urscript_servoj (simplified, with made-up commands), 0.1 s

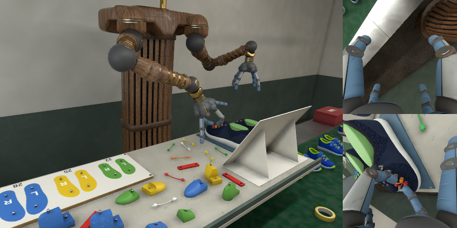R joints 39 86 -118 133 44 -41 -78, 485 59 94, 18 56 -81, -96 -8 -27, 24, tips 0 -21 165, 144 0 159, 1 23 165, -145 0 158. L joints -56 -66 102 135 80 -115 96, 267 606 219, 0 0 -100, 0 -100 0, 195, tips 0 110 179, 110 0 179, 0 -110 179, -110 0 179. Torso joints 495. Base. Camera 1335 -948 557, -74 60 -31, 62 79 4
right: servoj([0.6794, 1.5056, -2.0621, 2.3152, 0.7752, -0.7216, -1.3677])
right: rq_move(223)
right: set_thumb([0.000, -0.021, 0.165])
right: set_index([0.144, 0.000, 0.159])
right: set_middle([0.001, 0.023, 0.165])
right: set_ring([-0.145, 0.000, 0.158])
left: servoj([-0.9798, -1.1472, 1.7759, 2.3565, 1.3947, -2.0062, 1.6823])
left: rq_move(0)
left: set_thumb([0.000, 0.110, 0.179])
left: set_index([0.110, 0.000, 0.179])
left: set_middle([0.000, -0.110, 0.179])
left: set_ring([-0.110, 0.000, 0.179])
set_torso([0.495])
set_base([0.000, 0.000, 0.0000])

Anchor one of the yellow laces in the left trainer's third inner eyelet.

right: servoj([0.6918, 1.5276, -2.0473, 2.3312, 0.8188, -0.7488, -1.3349])
right: rq_move(232)
right: set_thumb([0.000, -0.019, 0.163])
right: set_index([0.148, 0.000, 0.156])
right: set_middle([0.000, 0.019, 0.163])
left: servoj([-0.9799, -1.1472, 1.7760, 2.3581, 1.3950, -2.0066, 1.6838])
set_base([0.000, 0.000, -0.0002])
